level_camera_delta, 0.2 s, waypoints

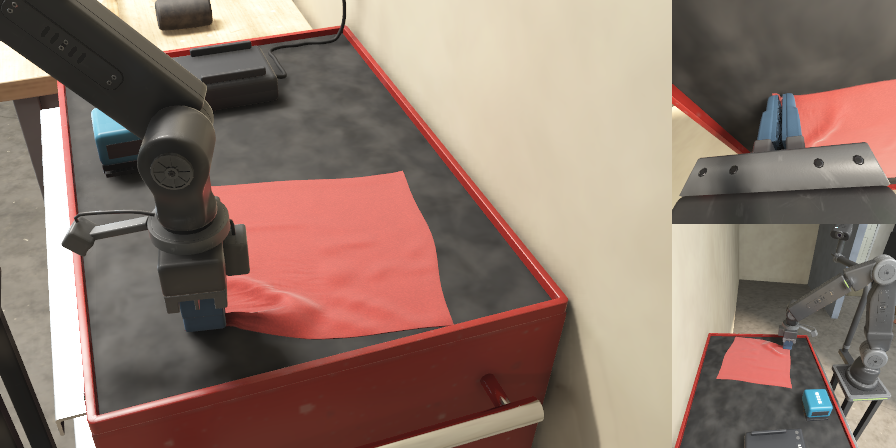R -129 520 511, 1 100 0, -14 0 99, 3. Camera 1493, 0 63 78, 100 1 0

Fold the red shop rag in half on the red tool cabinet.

R498492508500500500502
